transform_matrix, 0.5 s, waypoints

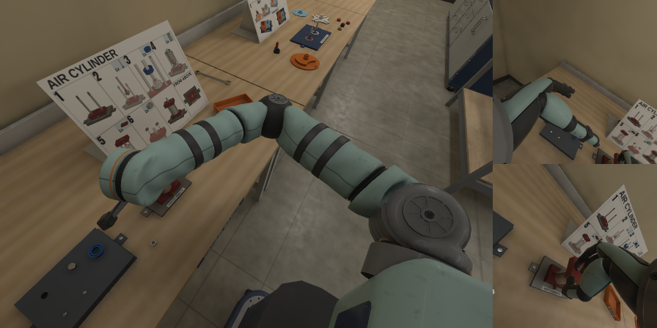R 544 -105 131, -6 -14 -99, 95 -30 -2, 11, tips 14 23 91, 14 56 92, 5 36 62. L 481 154 353, 52 -74 -43, -70 -66 28, 81, tips 13 10 103, 18 -89 104, 3 -89 105. Base. Camera 255 17 596, 24 -54 -81, -85 -52 10
right matrix: 0.295 0.953 -0.064 0.544 0.943 -0.301 -0.142 -0.105 -0.155 -0.019 -0.988 0.131; gripper: 0.011; thumb: 0.014 0.023 0.091; index: 0.014 0.056 0.092; middle: 0.005 0.036 0.062
left matrix: 0.485 -0.701 0.523 0.481 -0.156 -0.658 -0.737 0.154 0.861 0.275 -0.428 0.353; gripper: 0.081; thumb: 0.013 0.010 0.103; index: 0.018 -0.089 0.104; middle: 0.003 -0.089 0.105
base: 0.000 0.000 0.000

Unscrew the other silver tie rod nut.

right matrix: 0.472 0.876 -0.102 0.570 0.856 -0.483 -0.185 -0.131 -0.211 0.000 -0.977 0.130; index: 0.015 0.055 0.092; middle: 0.005 0.036 0.061
left matrix: 0.485 -0.701 0.523 0.481 -0.157 -0.658 -0.737 0.154 0.860 0.275 -0.429 0.353
